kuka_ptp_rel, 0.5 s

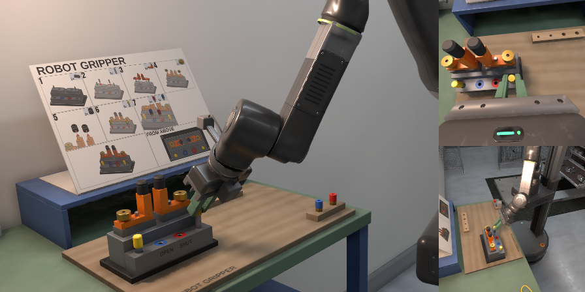R joints -42 44 108 -86 33 -46, 532 261 959, 63 -16 -76, -24 -97 0, 14. Torso joints 515. Base. Camera -28 998 1308, 55 -80 -25, -83 -55 -6

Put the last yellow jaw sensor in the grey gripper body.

PTP_REL {A1 0.71, A2 2.12, A3 0.28, A4 -4.42, A5 -0.38, A6 4.48}
GRIP(0.5)
